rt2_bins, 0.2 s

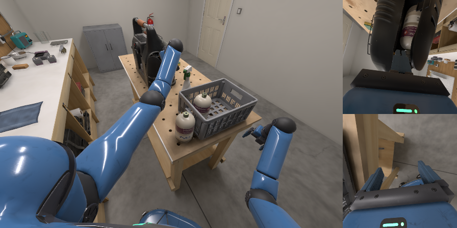R 627 -292 -17, 25 8 -96, -43 -89 -19, 94. L 878 338 270, 62 54 -58, -69 72 -7, 3. Camera 108 26 605, 66 22 -71, 32 -95 0

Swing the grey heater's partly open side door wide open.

0 128 128 128 128 128 128 0 132 138 112 128 129 132 238
